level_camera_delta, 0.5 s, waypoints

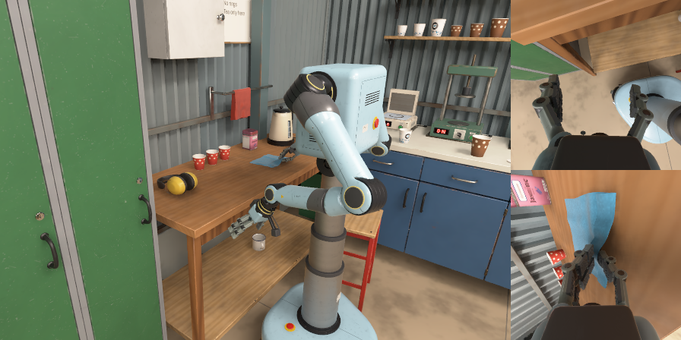R 164 619 1777, -63 64 43, 52 77 -37, 7. L -24 672 1101, -47 83 31, 75 18 64, 104. Camera 1449, 1 36 93, 100 -2 0

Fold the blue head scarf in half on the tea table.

R531496478500500500515 L500500500
